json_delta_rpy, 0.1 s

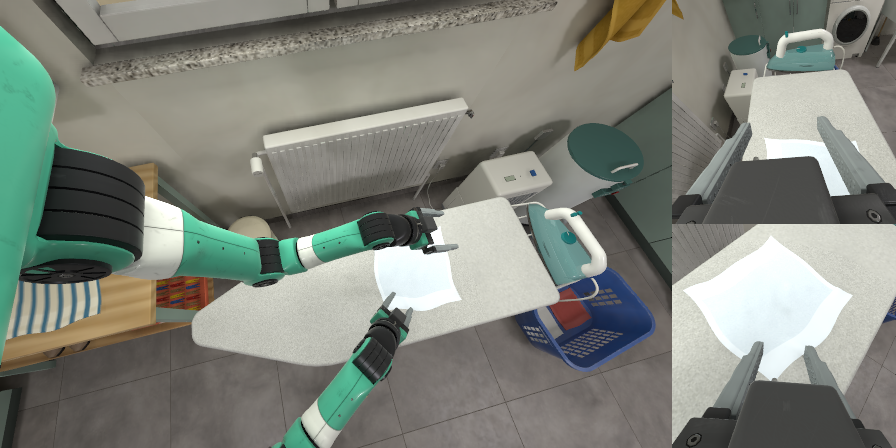R 398 57 952, 55 35 -76, 54 -84 1, 49. L 534 200 1084, 84 0 -54, 0 -100 0, 80. Base. Head 76 69. Camera 213 54 1685, 9 35 -93, 97 -24 0

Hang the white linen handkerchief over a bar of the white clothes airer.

{"right": {"position": {"x": -0.8, "y": 0.6, "z": -9.0}, "rotation": {"roll": -0.9, "pitch": 1.4, "yaw": 0.1}, "grip": 0.60}}
